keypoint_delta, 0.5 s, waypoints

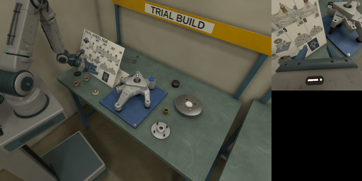R -272 745 885, 75 63 19, 29 -6 -95, 68. Base. Camera 882, 0 73 68, 100 -1 0

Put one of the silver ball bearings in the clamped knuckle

R401581511446506539488518558 B500500500
